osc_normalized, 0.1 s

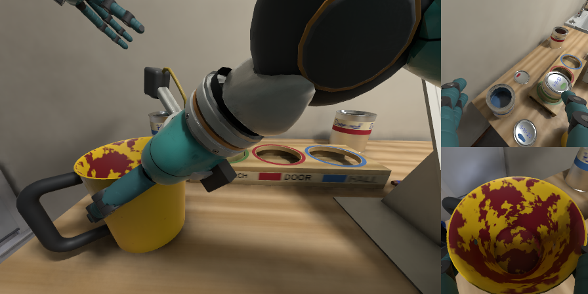R 310 218 83, 6 75 -66, 100 -7 0, 112, tips 0 -62 146, 12 71 146, -12 64 146. L 476 429 314, 72 -33 -61, -43 -91 0, 126, tips 0 75 145, 12 -74 147, -12 -74 147. Base. Head 28 22. Camera 190 43 213, 82 44 -37, 47 -88 0

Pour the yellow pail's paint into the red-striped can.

[0.005, 0.002, 0.011, 0.000, 0.000, 0.000, -0.53, 0.000, -0.018, 0.006, 0.000, 0.000, 0.000, 0.000, 0.013, -0.001, -0.043, -0.044, -0.029, 0.042, 0.070, -0.014, -1.00, 0.000, -0.013, 0.000, 0.000, 0.013, 0.000, 0.000, 0.013, 0.000, 0.000, 0.000, 0.000, 0.000, 0.000]
